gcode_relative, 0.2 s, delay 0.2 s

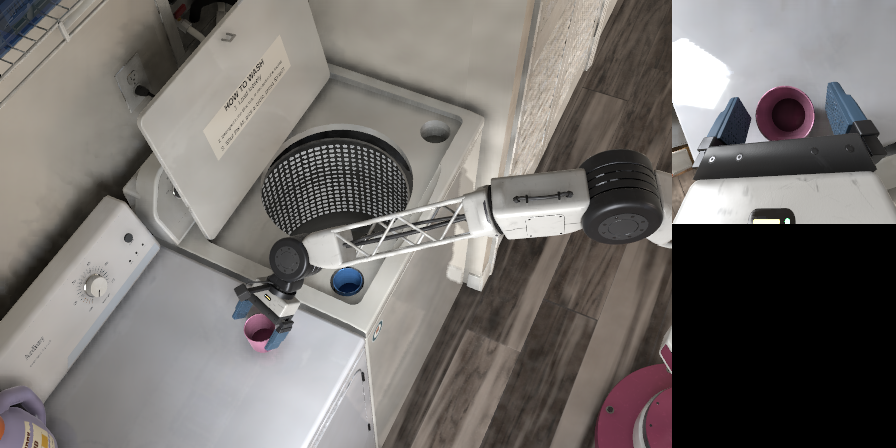R 336 1149 67, -34 66 -67, 88 47 3, 94. Camera -420 1085 1497, 55 -10 -83, -29 -95 -8

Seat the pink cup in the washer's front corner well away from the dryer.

G91 G1 X0.6 Y-1.9 Z9.1 A-6.5 B-4.3 C3.3 S53.5
